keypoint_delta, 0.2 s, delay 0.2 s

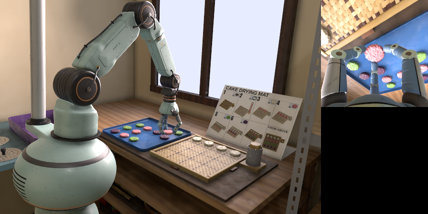R 48 473 1288, -1 100 0, -96 -1 27, 46, tips 0 -31 146, 27 16 146, -27 15 146. Base. Camera 1349, 1 26 96, 100 -2 0

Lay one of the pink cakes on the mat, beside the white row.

R582512458484499495519500502t500508498i490493496m511494496 B500500500
